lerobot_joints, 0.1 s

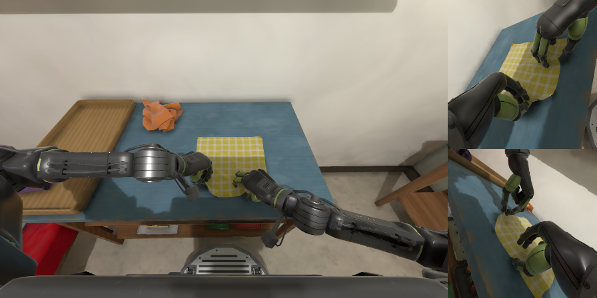R joints 23 56 -66 141 -2 -46 51, 332 -60 784, 32 28 -91, 67 61 42, 29, tips 16 25 124, 24 69 125, 6 69 125, -10 40 66, -21 39 59. L joints 72 48 -92 135 41 -63 54, 356 71 804, 0 0 -100, -75 66 0, 0, tips 16 -42 123, 24 -55 125, 6 -55 124, -10 -43 56, -22 -42 51. Torso joints 329. Base. Head 0 51. Camera 96 0 1291, 62 0 -78, 0 -100 0
{"right_j1.pos": 23.4, "right_j2.pos": 55.6, "right_j3.pos": -66.4, "right_j4.pos": 141.0, "right_j5.pos": -1.7, "right_j6.pos": -45.6, "right_j7.pos": 51.1, "right_grip.pos": 30, "right_thumb_x.pos": 15.6, "right_thumb_y.pos": 25.1, "right_thumb_z.pos": 124.1, "right_index_x.pos": 23.6, "right_index_y.pos": 69.3, "right_index_z.pos": 125.5, "right_middle_x.pos": 5.9, "right_middle_y.pos": 69.1, "right_middle_z.pos": 125.3, "right_ring_x.pos": -9.8, "right_ring_y.pos": 39.9, "right_ring_z.pos": 65.9, "right_little_x.pos": -21.2, "right_little_y.pos": 39.1, "right_little_z.pos": 59.2, "left_j1.pos": 72.3, "left_j2.pos": 48.2, "left_j3.pos": -92.2, "left_j4.pos": 135.3, "left_j5.pos": 41.3, "left_j6.pos": -63.4, "left_j7.pos": 54.3, "left_grip.pos": 0, "left_thumb_x.pos": 16.4, "left_thumb_y.pos": -41.9, "left_thumb_z.pos": 122.6, "left_index_x.pos": 23.5, "left_index_y.pos": -55.3, "left_index_z.pos": 124.6, "left_middle_x.pos": 6.1, "left_middle_y.pos": -55.3, "left_middle_z.pos": 123.8, "left_ring_x.pos": -10.4, "left_ring_y.pos": -42.6, "left_ring_z.pos": 55.7, "left_little_x.pos": -21.7, "left_little_y.pos": -41.7, "left_little_z.pos": 51.0, "t1.pos": 329.2, "forward.pos": 0.0, "left.pos": 0.0, "turn_left.pos": 0.0, "pan.pos": 0.1, "tilt.pos": 51.5}

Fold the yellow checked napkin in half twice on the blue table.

{"right_j1.pos": 24.7, "right_j2.pos": 55.2, "right_j3.pos": -66.3, "right_j4.pos": 139.6, "right_j5.pos": -0.1, "right_j6.pos": -44.7, "right_j7.pos": 50.6, "right_grip.pos": 31, "right_thumb_x.pos": 15.1, "right_thumb_y.pos": 24.1, "right_thumb_z.pos": 124.1, "right_index_x.pos": 23.6, "right_index_y.pos": 69.4, "right_index_z.pos": 125.5, "right_middle_x.pos": 5.8, "right_middle_y.pos": 69.1, "right_middle_z.pos": 125.2, "right_ring_x.pos": -10.0, "right_ring_y.pos": 40.6, "right_ring_z.pos": 65.8, "right_little_x.pos": -21.0, "right_little_y.pos": 39.1, "right_little_z.pos": 59.3, "left_j1.pos": 72.3, "left_j2.pos": 48.2, "left_j3.pos": -92.2, "left_j4.pos": 135.2, "left_j5.pos": 41.4, "left_j6.pos": -63.4, "left_j7.pos": 54.3, "left_grip.pos": 0, "left_thumb_x.pos": 16.4, "left_thumb_y.pos": -50.5, "left_thumb_z.pos": 119.5, "left_index_x.pos": 22.9, "left_index_y.pos": -51.0, "left_index_z.pos": 123.4, "left_middle_x.pos": 5.7, "left_middle_y.pos": -52.3, "left_middle_z.pos": 122.5, "left_ring_x.pos": -10.7, "left_ring_y.pos": -42.7, "left_ring_z.pos": 55.5, "left_little_x.pos": -21.0, "left_little_y.pos": -40.8, "left_little_z.pos": 51.6, "t1.pos": 329.1, "forward.pos": 0.1, "left.pos": 0.0, "turn_left.pos": 0.0, "pan.pos": 0.1, "tilt.pos": 51.4}
